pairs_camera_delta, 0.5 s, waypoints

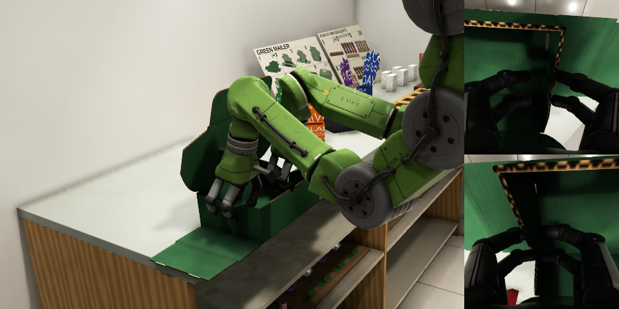R 125 73 1250, -8 87 49, -60 35 -72, 0, tips 17 -10 130, 18 4 129, -18 1 127, -18 -12 129. L 0 123 1075, -12 89 43, -57 29 -77, 28, tips 19 23 131, 18 -21 129, -18 -21 129, -18 21 128. Base. Camera 1297, -7 -95 -31

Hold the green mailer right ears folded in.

R: position x=+1 y=+6 z=+1 rotation rx=+0.0 ry=+0.3 rz=-0.6 thumb thumb_x=+2 thumb_y=+18 thumb_z=-15 index index_x=-1 index_y=-26 index_z=-24 middle middle_x=-1 middle_y=-21 middle_z=-17 ring ring_x=-1 ring_y=+25 ring_z=-18 | L: position x=-15 y=-41 z=-41 rotation rx=+1.0 ry=+16.0 rz=+4.7 grip=-11 thumb thumb_x=+0 thumb_y=+4 thumb_z=+8 index index_x=+0 index_y=+2 index_z=+1 middle middle_x=+0 middle_y=+1 middle_z=+2 ring ring_x=+0 ring_y=-2 ring_z=+2 | base forward=+0 left=+0 turn_left=+0.0
